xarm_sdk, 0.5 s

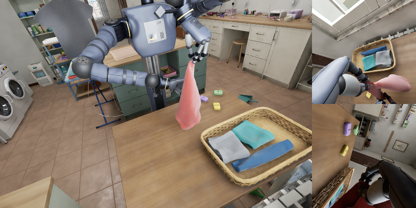R 490 23 154, 83 37 -41, -41 91 -1, 6, tips 16 39 122, 23 61 124, 6 59 124, -10 40 64, -22 39 58. L 551 -8 368, -19 0 -98, -87 -46 17, 0, tips 13 -38 126, 20 -49 125, 8 -50 126, -10 -43 56, -22 -42 51. Base. Camera 1017 -300 584, -78 19 -59, 34 93 -15
right.set_servo_cartesian([490.4, 23.3, 154.3, -179.0, 66.1, -154.8])
right.set_gripper_position(56)
right.move_thumb(15.9, 38.6, 122.3)
right.move_index(23.1, 60.7, 124.4)
right.move_middle(6.2, 59.2, 123.8)
right.move_ring(-9.8, 40.5, 64.4)
right.move_little(-21.5, 39.0, 58.1)
left.set_servo_cartesian([550.6, -8.4, 368.4, 170.3, 4.8, -62.8])
left.set_gripper_position(0)
left.move_thumb(13.1, -38.1, 125.5)
left.move_index(20.4, -49.4, 125.3)
left.move_middle(7.7, -50.3, 126.1)
left.move_ring(-10.1, -43.3, 55.7)
left.move_little(-21.8, -41.8, 50.9)
base.move(0.0, 0.0, 0.0)

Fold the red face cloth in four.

right.set_gripper_position(0)
right.move_thumb(17.2, 56.2, 116.5)
right.move_index(21.8, 51.2, 122.0)
right.move_middle(5.2, 50.3, 121.4)
right.move_ring(-9.8, 40.2, 62.9)
right.move_little(-20.4, 38.8, 56.5)
left.set_servo_cartesian([550.5, -8.3, 368.5, 170.3, 4.8, -62.8])
left.set_gripper_position(1)
left.move_thumb(17.8, -69.2, 112.0)
left.move_index(19.5, -35.2, 119.4)
left.move_middle(4.5, -36.5, 118.0)
left.move_ring(-10.3, -43.7, 55.5)
left.move_little(-21.1, -41.0, 51.8)
